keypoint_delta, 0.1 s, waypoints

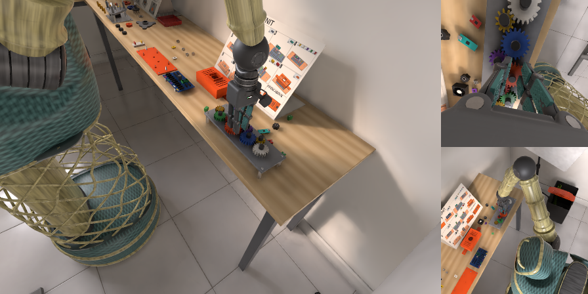R 89 473 514, 0 100 -1, -83 -1 -55, 22. Base. Camera 568, 5 75 66, 100 -7 0

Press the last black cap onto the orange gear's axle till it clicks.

R499500499501500501501501501 B500500500
